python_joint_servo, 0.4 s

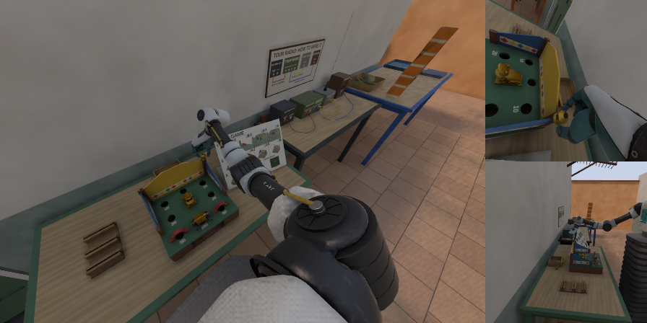R joints 49 22 55 46 -86 -58, 608 -348 214, 0 -1 -100, 66 75 -1, 19, tips 14 23 125, 18 69 126, 7 45 69, -10 42 62, -22 41 56. Torso joints 440. Base. Head -46 46. Camera 49 -62 784, 48 -50 -72, -72 -70 0
arm.servo_j([0.851, 0.380, 0.960, 0.804, -1.498, -1.015])
arm.gripper.move(0.019)
arm.move_thumb(0.014, 0.023, 0.125)
arm.move_index(0.018, 0.069, 0.126)
arm.move_middle(0.007, 0.045, 0.069)
arm.move_ring(-0.010, 0.042, 0.062)
arm.move_little(-0.022, 0.041, 0.056)
torso.move(0.440)
base.move(0.000, 0.000, 0.000)
head.move(-0.800, 0.801)

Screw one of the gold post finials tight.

arm.servo_j([0.852, 0.380, 0.958, 0.804, -1.497, -1.015])
arm.gripper.move(0.001)
arm.move_thumb(0.003, 0.037, 0.124)
arm.move_index(0.029, 0.056, 0.124)
arm.move_middle(0.007, 0.045, 0.068)
arm.move_little(-0.021, 0.041, 0.055)
